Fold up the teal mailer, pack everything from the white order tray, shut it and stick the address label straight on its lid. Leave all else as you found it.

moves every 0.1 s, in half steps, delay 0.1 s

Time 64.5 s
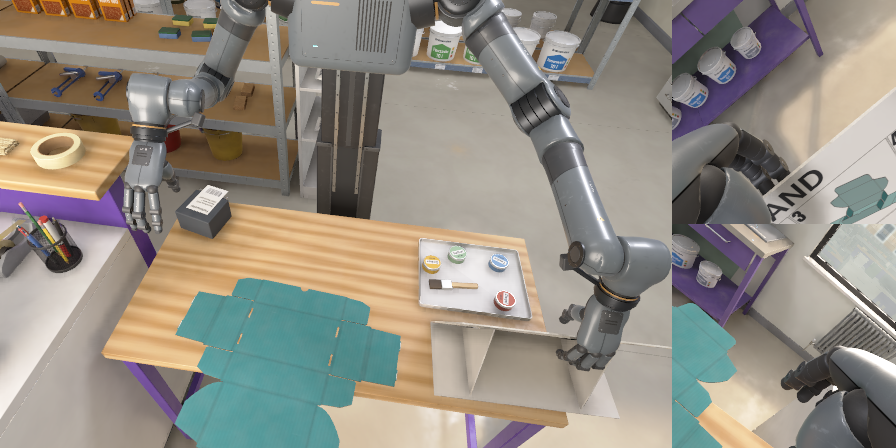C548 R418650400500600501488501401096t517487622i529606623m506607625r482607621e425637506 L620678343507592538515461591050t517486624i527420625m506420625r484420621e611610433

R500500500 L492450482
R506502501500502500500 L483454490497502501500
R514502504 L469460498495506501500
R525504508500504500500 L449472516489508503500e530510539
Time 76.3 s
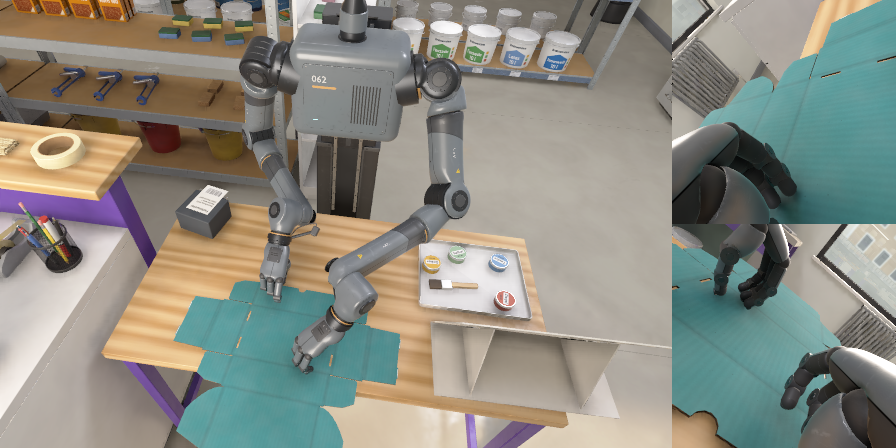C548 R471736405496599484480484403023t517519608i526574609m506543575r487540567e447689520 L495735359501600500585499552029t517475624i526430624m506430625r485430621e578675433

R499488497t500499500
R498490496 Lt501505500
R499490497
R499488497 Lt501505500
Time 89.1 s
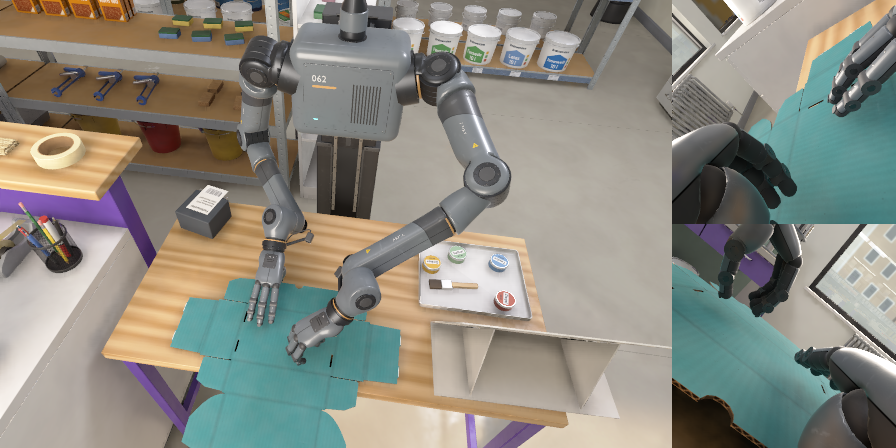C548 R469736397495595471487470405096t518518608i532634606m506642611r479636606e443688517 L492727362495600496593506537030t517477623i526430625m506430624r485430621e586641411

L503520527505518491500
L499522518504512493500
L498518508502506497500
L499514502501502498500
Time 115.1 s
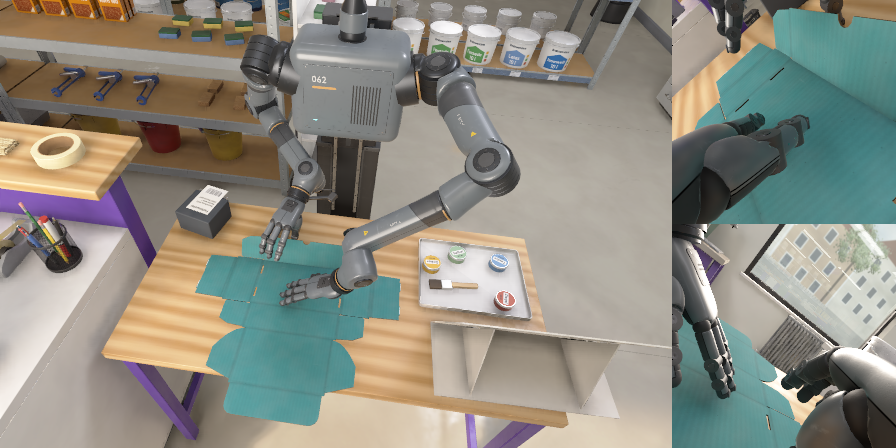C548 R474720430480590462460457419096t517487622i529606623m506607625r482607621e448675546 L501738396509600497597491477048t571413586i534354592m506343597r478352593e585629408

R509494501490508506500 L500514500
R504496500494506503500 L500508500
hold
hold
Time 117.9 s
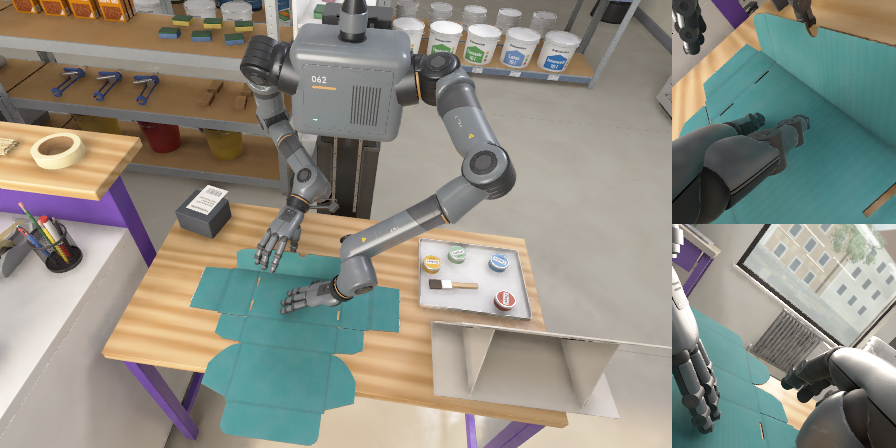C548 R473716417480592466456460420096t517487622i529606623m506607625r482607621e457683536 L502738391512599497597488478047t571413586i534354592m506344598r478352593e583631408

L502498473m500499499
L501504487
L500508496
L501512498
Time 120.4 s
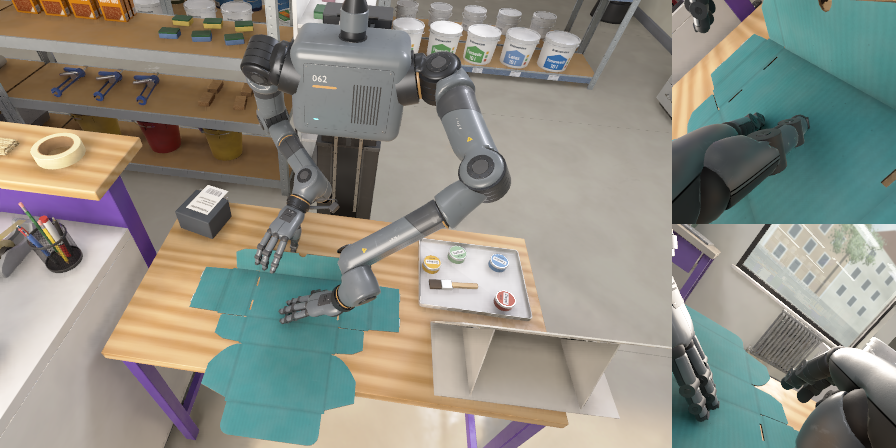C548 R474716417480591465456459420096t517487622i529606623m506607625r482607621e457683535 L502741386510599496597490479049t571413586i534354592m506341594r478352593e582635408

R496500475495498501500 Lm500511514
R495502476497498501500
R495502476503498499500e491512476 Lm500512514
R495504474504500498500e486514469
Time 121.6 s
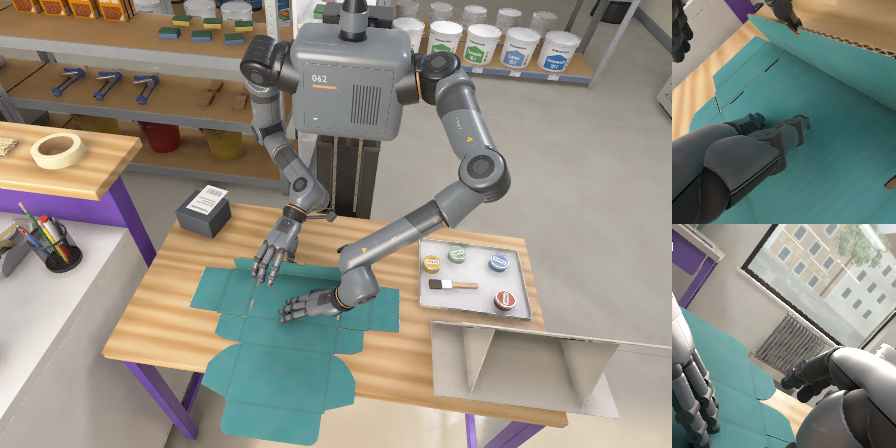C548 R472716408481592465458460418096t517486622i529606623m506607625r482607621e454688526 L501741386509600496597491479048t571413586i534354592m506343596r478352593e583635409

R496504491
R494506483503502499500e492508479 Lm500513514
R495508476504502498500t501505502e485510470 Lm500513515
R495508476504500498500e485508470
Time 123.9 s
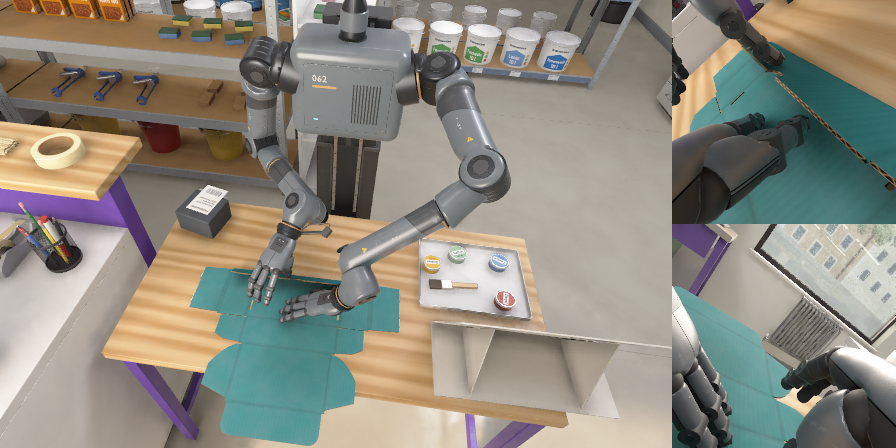C548 R471721398486596474456470415096t517484620i529606623m506607625r482607621e450691512 L501740386508600496597491479047t571413586i534354592m506344597r478352593e583635409

hold
hold
Rt502502501
hold
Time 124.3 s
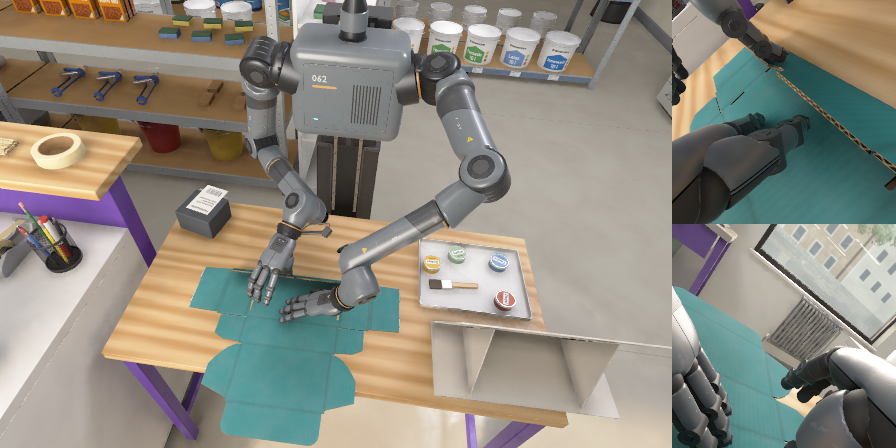C548 R471721398486596474456471415096t516480618i529606623m506607625r482607621e450691512 L501741386508600496597491479048t571413586i534354592m506343597r478352593e583635409

hold
Rt501502501
Lm500513514
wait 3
L506518501
hold
hold
Lm500513515
hold
hold
R499504495 L505510499
R497506494 L506502497
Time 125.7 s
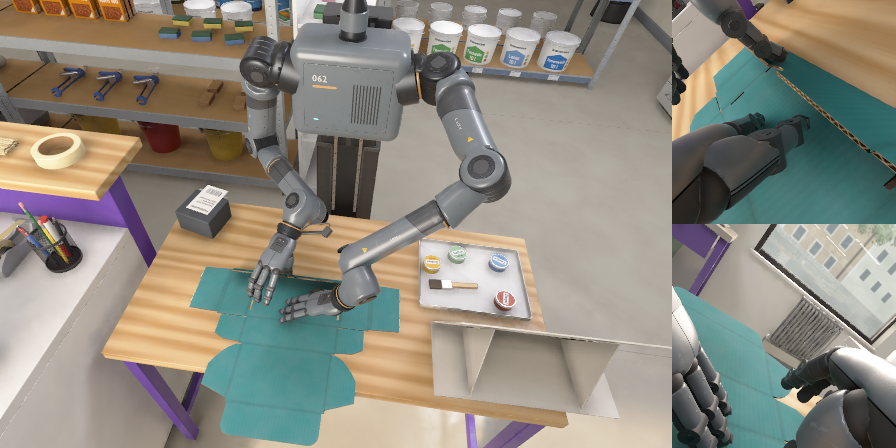C548 R471721398486596474456471415096t516480617i529606623m506607625r482607621e450691512 L501740386508600496597491479047t571413586i534354592m506344598r478352593e583635409

R497508494 L509496496
R499508495501502498500 L512492495m500511512
R500510496503500499500 L514488492m500509509
R500512493503500499500 L513484489m500506506
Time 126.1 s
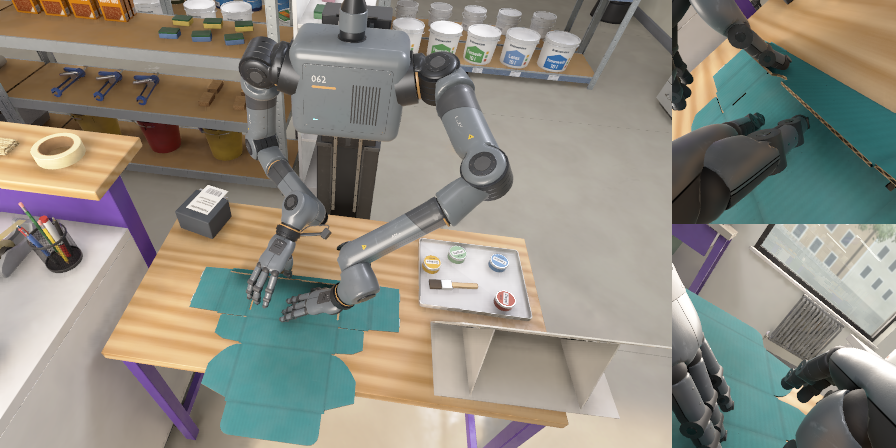C548 R471722397487596475455472415096t517480617i529606623m506607625r482607621e451691512 L502738385512599496597488479045t571413586i534354592m506349605r478352593e583632408

R498516492503500499500t500502501e493502489 L515476486m500503502
R497520489504500498500e486500485 L520470482m500497496
R497522489504500498500t501503502e490500485 L521466480m500491490
R497524489503502499500e495502488 L521466480m500490490
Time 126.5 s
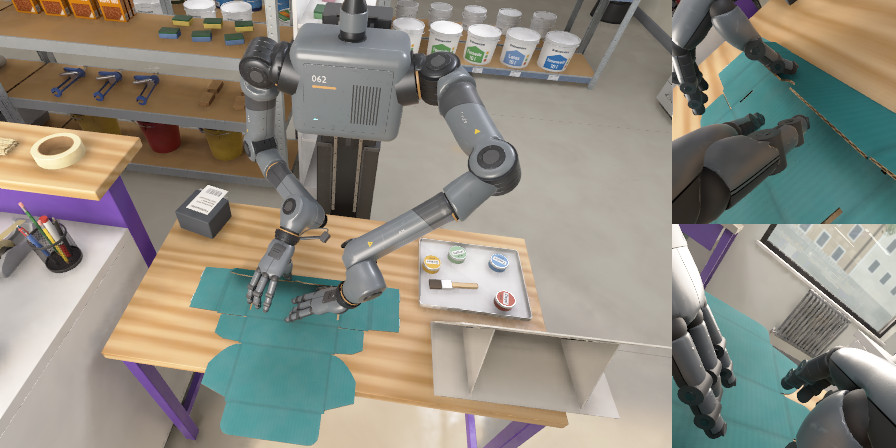C548 R471724395489597479455476414096t515478616i529606623m506607625r482607621e450692509 L507732382514599496597485479043t571413586i534354592m506352607r478352593e586629408

R496526491502502501500e491502488 L520474486m500493492
R496528491502500501500t504506504e486500489 L517482491
R498530492e488498493 L515486495
R496530491499502502500t506510505 L515486495
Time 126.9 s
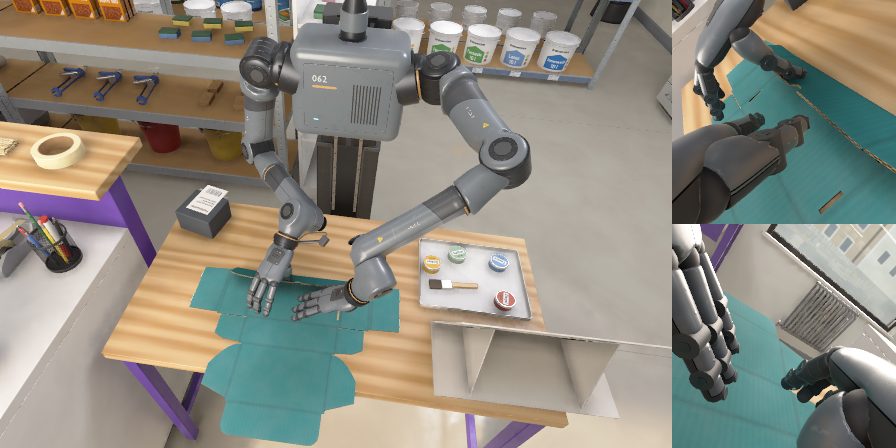C548 R471726394491598483455480413096t513471614i529606623m506607625r482607621e448692506 L511726380514599496597485479047t571413586i534354592m506345600r478352593e590625409

R493532491t506512505 L516486493
R497518494497502501500t501507504 L515486495
R498508499t500507503 L509490501
Rt499506503
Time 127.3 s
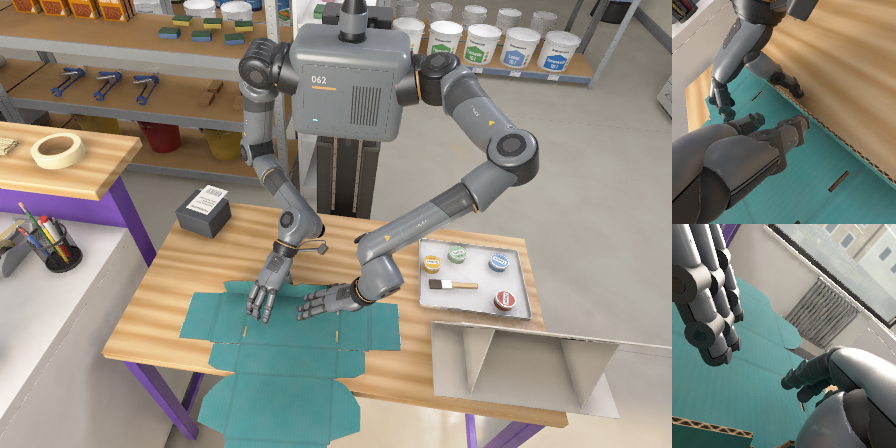C548 R470732393490598483454481413096t518484620i529606623m506607625r482607621e448692505 L514723379514599496597485479047t571413586i534354592m506345600r478352593e593622410

R500500500
Rt499501500
Rt499499500
hold
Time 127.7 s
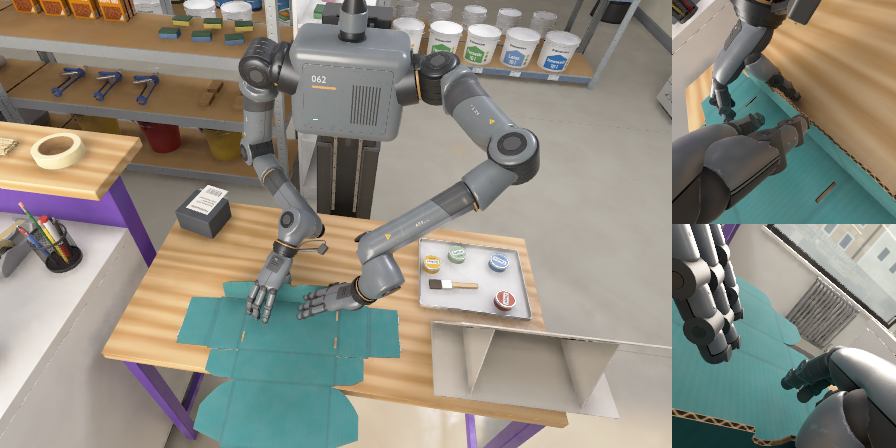C548 R470732393490598483454480413096t517489622i529606623m506607625r482607621e448692505 L514723379514599496597485479047t571413586i534354592m506345600r478352593e594622410

Rt500498500
hold
hold
hold
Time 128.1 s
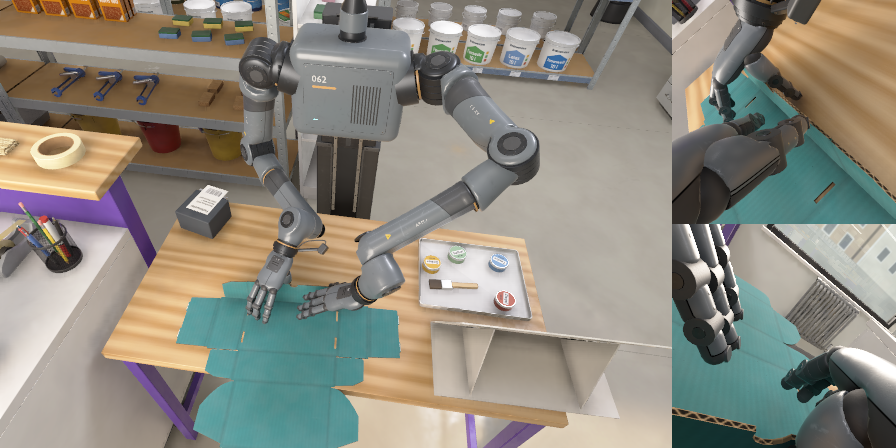C548 R470731393490598483454480413096t517487622i529606623m506607625r482607621e448692505 L514723379514599496597485479047t571413586i534354592m506345600r478352593e594622410

hold
R504500500503498499500t500507502i499492502m500496500r500496500 L513480498500494500500
R509498501503496499500t500512502i499486502m500491500r501490500 L525460496500490500500e527464509
R511496502503496499500t500505502i499485501m500488500r501488500 L531454495500488500500
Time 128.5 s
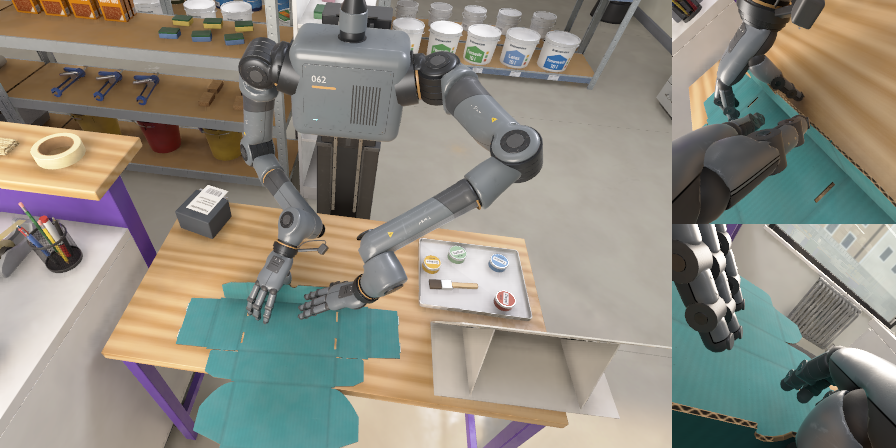C548 R470732393491598484455481413096t517490623i529602625m506605625r482604621e448692504 L516720379515599497597485482047t571413586i534354592m506345600r478352593e595621410

R511496502503494499500t500499500i499489500m500488500r501488500 L533456496500486500500
R518496501505492499500i499491499m500488500r501488500 L535464500501482503500
R524496503509490496500i499489500m500488500r501488500 L537470501500478504500
R528496503511488497500i499490500m500488500r501488500 L539476505500474504500
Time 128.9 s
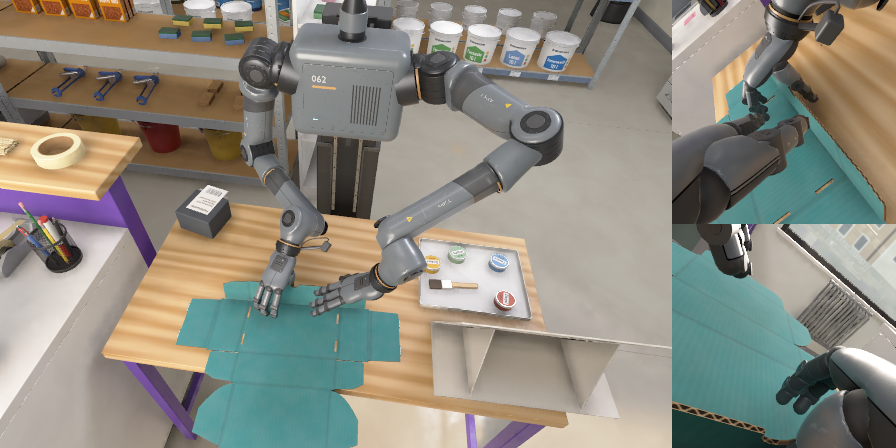C548 R474731393493599487459485410079t517492623i527586625m506589625r484588621e448692504 L523711379513599498599487494047t571413586i534354592m506345600r478352593e603613414

R532494505511486497500i500495500m500494500r500495500 L541478506500472507500
R532494505512486495500i500497500m500495500r500495500 L540478507500472507500e541472533
R532496505512486495500t500507502i500498500m500499500e500502481 L540478507500470507500e539472537
R535496504514486496500t500518503i499492499m500497499e488502472 L537486508498470508500
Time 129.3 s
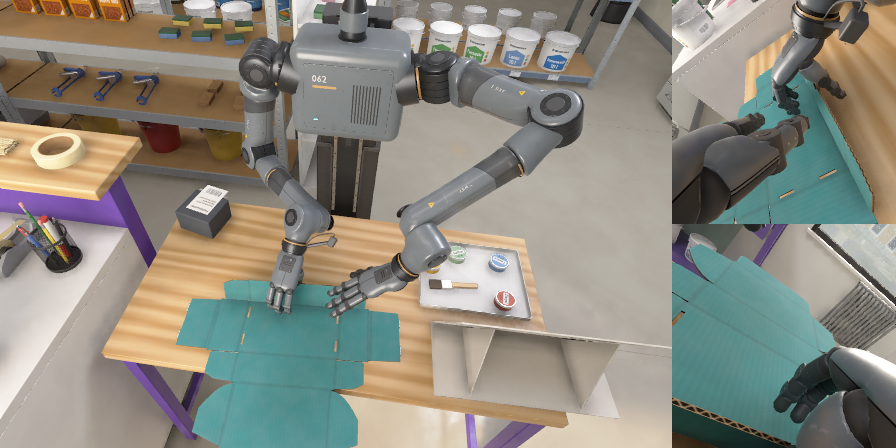C548 R481730394496600495469494405071t517491623i526578625m506580625r484580621e449692501 L532706380509600500598492515047t571413586i534354592m506345600r478352593e613607421

R536496505514486496500t500506500i500499500m500498500e481500465 L533494510498472508500
R539494505515484495500t500506499i500502500e491498469 L530496513498472508500
R539496505515482495500t500503498 L529498517497472510500
R544496505515482495500t500508499i500502500 L528500519497472510500
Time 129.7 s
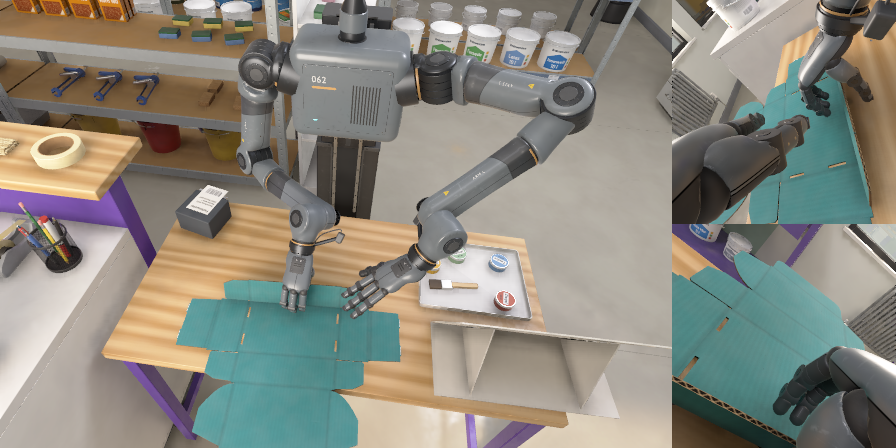C548 R489729396499600505480505402058t517502624i526577625m506578625r485578621e447692495 L539704382502600500593498537047t571413586i534354592m506345600r478352593e621605430

R544496505516482496500t500510500e501496463 L528500516495472509500
R542494504516482496500t500505500i500497500m500498500e489494456 L528500516495472509500
R536496505514484496500t501517499i499490499m500495499e495496465 L526500515495474509500
R523498504t500504500i500501500m500501500e503498483 L515500509497484505500
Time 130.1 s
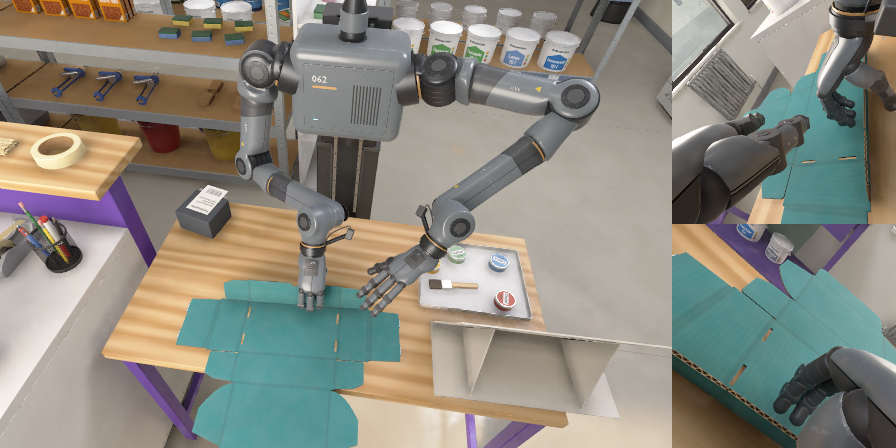C548 R499728398500599517494517402048t517512624i526576625m506577625r485578621e447692487 L545704386496600496583506556047t571413586i534354592m506345600r478352593e631612442

R508498502503498499500t500507500i500499500m500499500
Rt499497500i501506500m500503500
Ri500503500m500501500
Rt500497500
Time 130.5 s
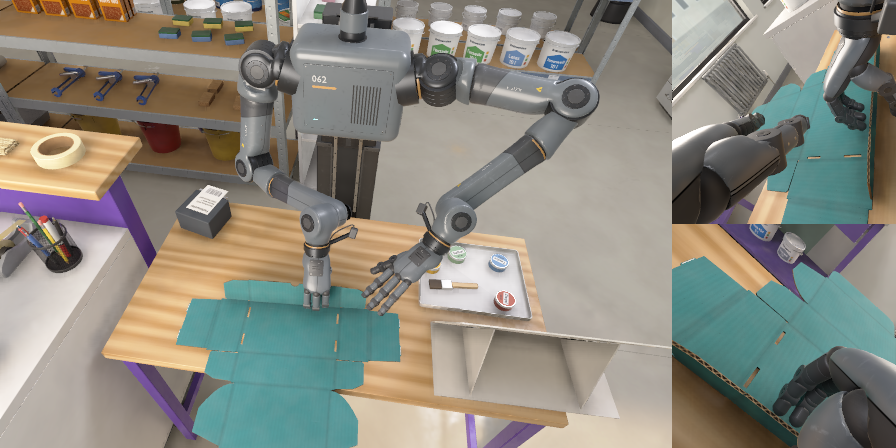C548 R501727398501598519496519402041t517518624i526576624m506577624r485578621e448691485 L546704387495600495580507560047t571413586i534354592m506345600r478352593e633613446

hold
R500500500t500505500i500495500m500495500r500495500
hold
Rt500505500m500495500r500495500
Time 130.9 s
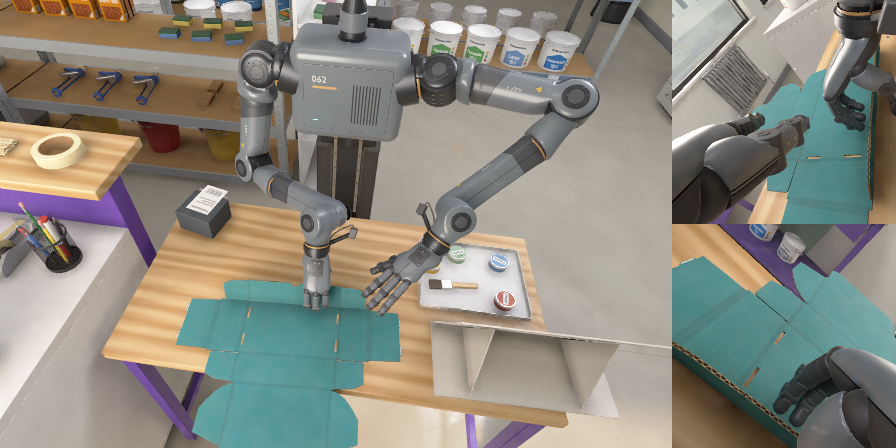C548 R501728398501598519496519402040t517518624i526575625m506575624r485576621e448691485 L546704387495600495580507560047t571413586i534354592m506345600r478352593e633613446

Rt500504500i500496500m500495500r500495500
Rt500504500i500496500m500495500r500495500
Rt500504500i500496500m500495500r500495500
Rt500504500i500496500m500495500r500495500
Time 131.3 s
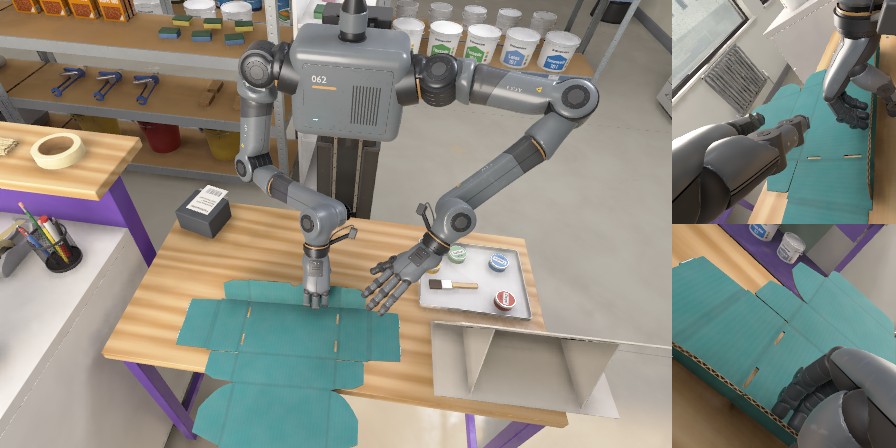C548 R500728398501598519496519402029t517523624i526570624m506569624r485570621e448691485 L546704387495600495580507560047t571413586i534354592m506345600r478352593e633613446

Rt500504500i500496500m500495500r500495500
Rt500504500i500496500m500495500r500495500
Rt500504500i500496500m500495500r500495500
Rt500505500i500496500m500495500r500495500
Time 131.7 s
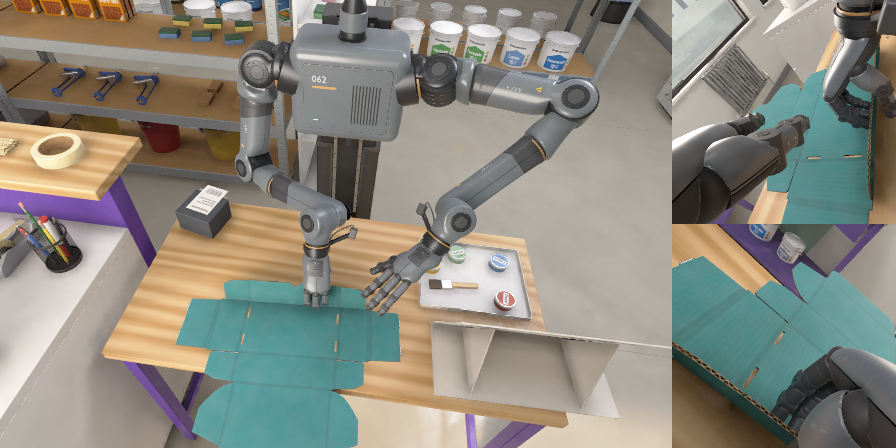C548 R500728398501598519496519402019t517528624i525565625m506563625r486564621e448691485 L546704387495600495580507560047t571413586i534354592m506345600r478352593e633613446

Rt500505500i500496500m500495500r500495500
Rt500505500i500495500m500495500r500495500
Rt500505500i500495500m500499500r500495500
Rt500500499i500495500r500494500
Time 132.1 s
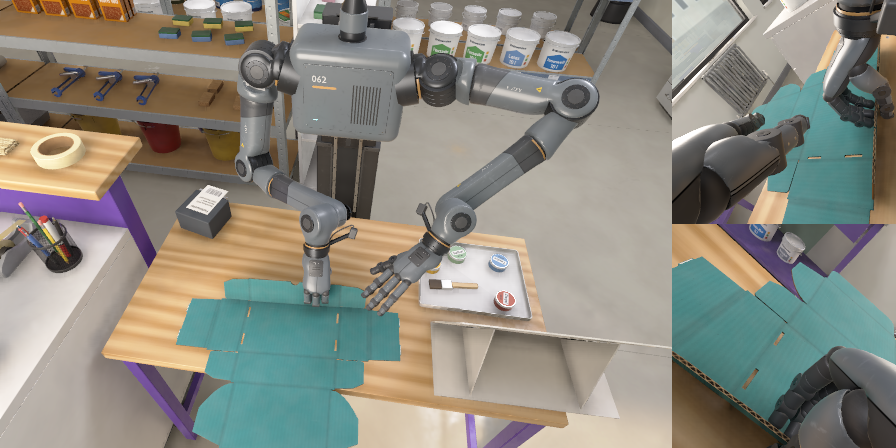C548 R501727398501598519496519402010t517533624i525560625m506559625r486557621e448691485 L546704387495600495580507560047t571413586i534354592m506345600r478352593e633613446

Rt500502499i500499500m500498499
Rt501513496i500494498m500494498r500497499
Rt503526490i499488494m500491496r500496498
Rt504532485i499483492m500490495r500494497
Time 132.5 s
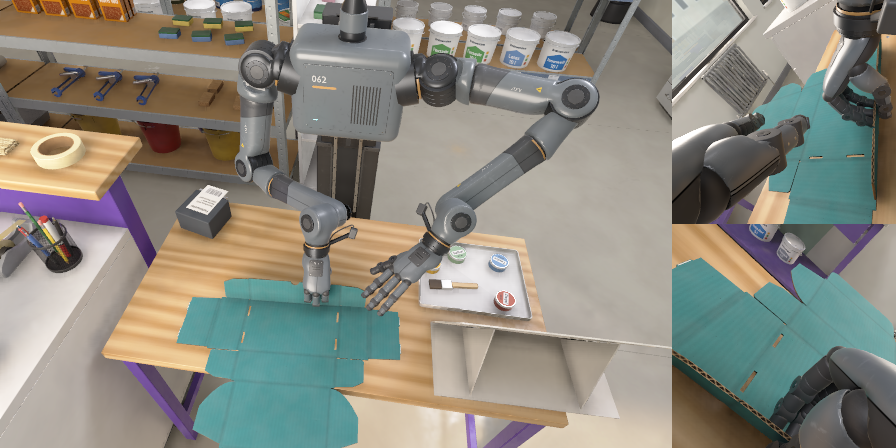C548 R501727398501598519497519402002t517538622i524557624m506556624r487554621e448691485 L546704387495600495580507560047t571413586i534354592m506345600r478352593e633613446

Rt504527487
Rm500491496
Rt504525488
hold
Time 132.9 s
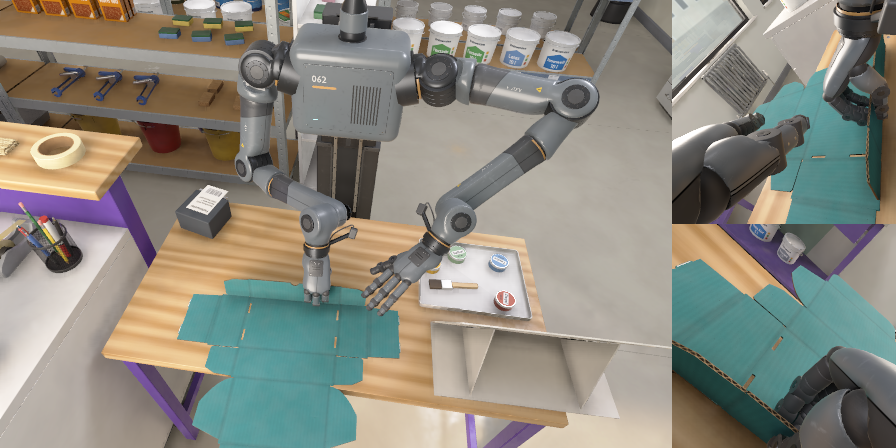C548 R501728398501598519497519402000t517540622i524555623m506555624r487554621e448691485 L546704387495600495580507560047t571413586i534354592m506345600r478352593e633613446

hold
R486500504501488498500
R474498508501478498500
R470498512500474500500
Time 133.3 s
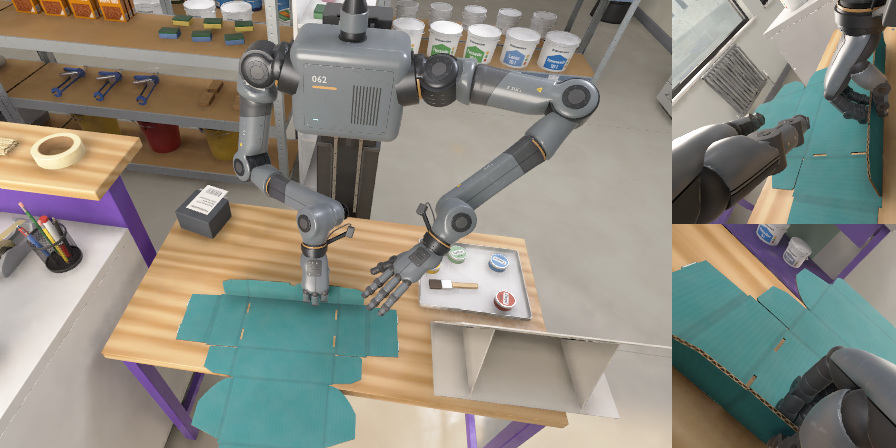C548 R499727399500598519503519402000t517540622i524555623m506555624r487552620e446691485 L546704387495600495580507560047t571413586i534354592m506345600r478352593e633613446

R470498512500472500500
R470500512500472500500
R471500510500472500500
R470498508500472500500
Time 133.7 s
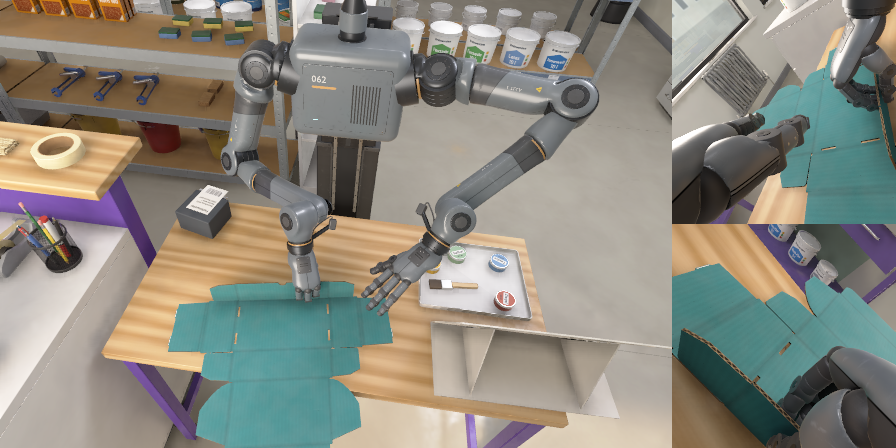C548 R492727402496598518523519405000t517540622i524556624m506554624r487551620e437689488 L546704387495600495580507560047t571413586i534354592m506345600r478352593e633613446

R468498507503472499500
R469498505503474499500
R470496503500474500500
R470498503500472500500
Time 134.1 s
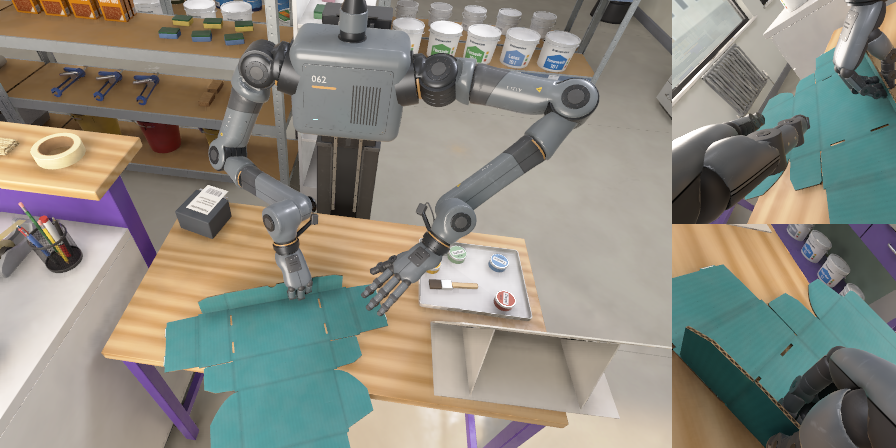C548 R485727403492598517542519411000t517540622i524556624m506554623r487550619e429686489 L546704387495600495580507560047t571413586i534354592m506345600r478352593e633613446

R469498501500472500500
R469500501500472500500
R467500501500472500500
R466500499501472498500
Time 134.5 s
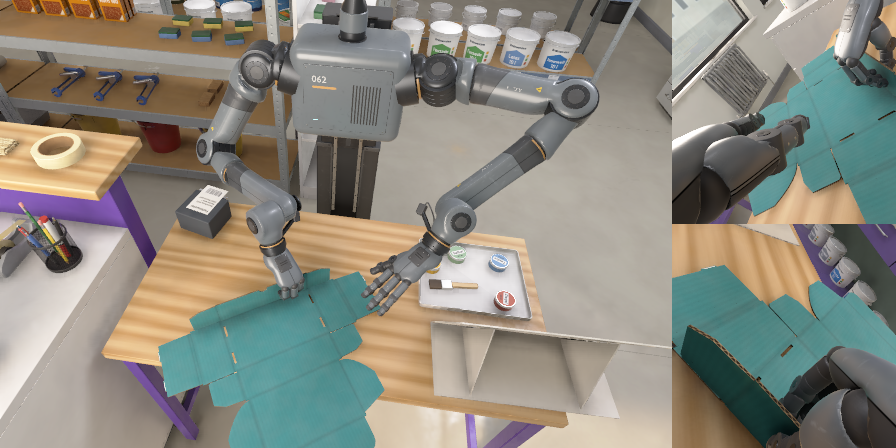C548 R477727404489598515560519423000t517541622i524556624m506553623r487550619e421682489 L546704387495600495580507560047t571413586i534354592m506345600r478352593e633613446

R465500496503472499500
R467500492502472501500
R468500491500472500500
R467502490500474500500
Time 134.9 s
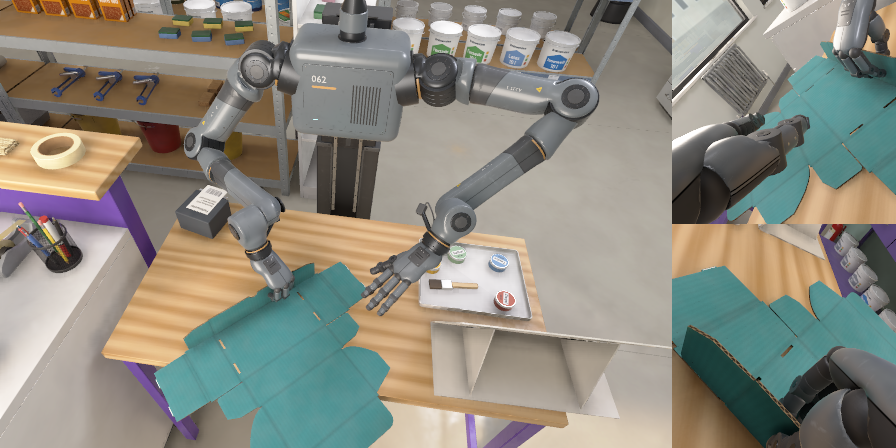C548 R470727402486598512576519437000t517541622i524556624m506553623r487550619e414677487 L546704387495600495580507560047t571413586i534354592m506345600r478352593e633613446

R467500490500474500500t502524489i499483492r500499500
R467500490502472501500
R465502489502472501500
R468500488500472500500
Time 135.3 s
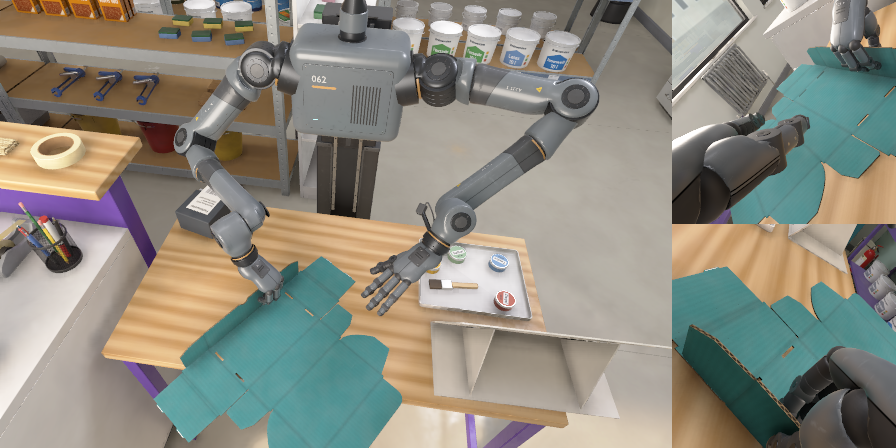C548 R462727400483598509587519454000t517540622i524556624m506553623r487550620e409672484 L546704387495600495580507560047t571413586i534354592m506345600r478352593e633613446

R467498485500472500500
R467500485500472500500
R465500484500472500500
R465500484502472501500
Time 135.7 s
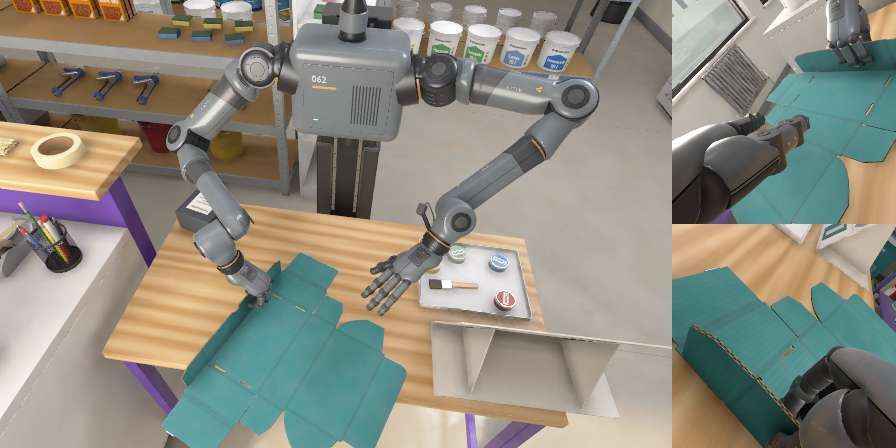C548 R454727397482598505595519474000t517540622i524556624m506553623r487549620e407668479 L546704387495600495580507560047t571413586i534354592m506345600r478352593e633613446

R469500486502474501500
R483500493500484500500
R495498497
hold
